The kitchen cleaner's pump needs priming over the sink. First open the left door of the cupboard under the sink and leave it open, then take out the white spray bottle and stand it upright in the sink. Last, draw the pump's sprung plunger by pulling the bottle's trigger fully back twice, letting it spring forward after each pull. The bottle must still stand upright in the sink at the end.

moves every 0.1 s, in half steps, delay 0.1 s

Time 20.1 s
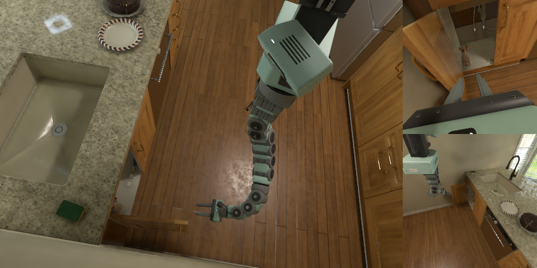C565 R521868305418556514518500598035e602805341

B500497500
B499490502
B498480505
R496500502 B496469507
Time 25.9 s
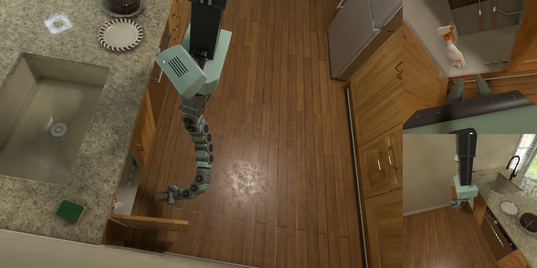C565 R459930334417556503504500600035e534867380

hold
hold
hold
R483500512500496500529
R465498526500490500500
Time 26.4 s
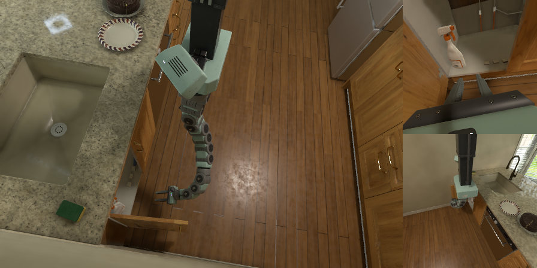C565 R459930333417556503504500600035e534867380

R442496539500482502500
R426492541498476504500
R415484534498470504500
R412482524498466504500
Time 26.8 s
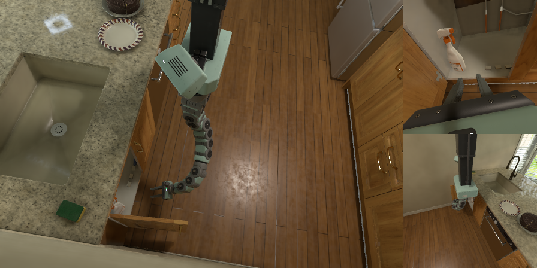C565 R448929340417556494493500600042e532870392

R415478510499464506500e470510552
R421476495499464506500e462510539
R425474481497464506500
R426474470497464506500
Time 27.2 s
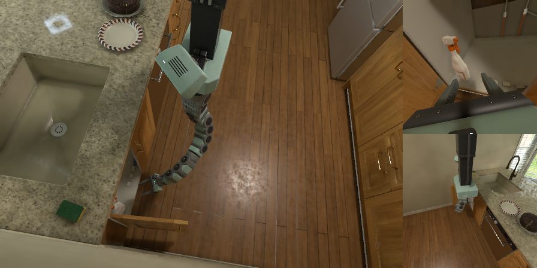C565 R431925343420554475470500595064e525872402

R423474461496464504500
R426480448498464504500
R433488441498466502500
R441494440498472500500
